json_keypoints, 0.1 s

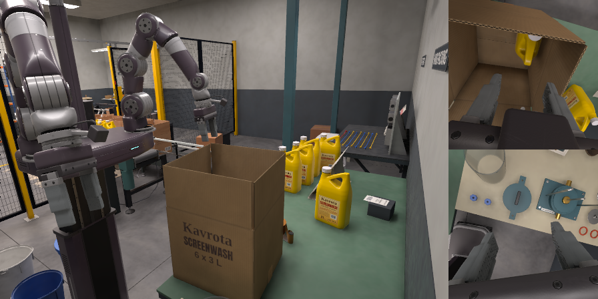R 476 -341 561, 28 -7 -96, 39 -90 18, 75. L 343 301 547, 13 5 -99, -1 100 5, 60. Base. Camera 940 -584 806, -49 82 -29, 86 50 -3
{"right": {"points": [443.1, -332.1, 676.1, 457.8, -297.9, 552.5, 494.7, -383.7, 569.6]}, "left": {"points": [327.8, 294.4, 665.8, 342.4, 340.9, 549.1, 343.3, 260.6, 544.9]}, "base": [0.0, 0.0, 0.000]}

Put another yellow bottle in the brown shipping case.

{"right": {"points": [462.1, -338.0, 675.7, 497.8, -299.8, 557.7, 499.6, -394.5, 565.8]}, "left": {"points": [321.8, 293.2, 664.7, 337.6, 340.4, 548.3, 338.6, 260.0, 543.7]}, "base": [-0.1, -0.2, 0.000]}
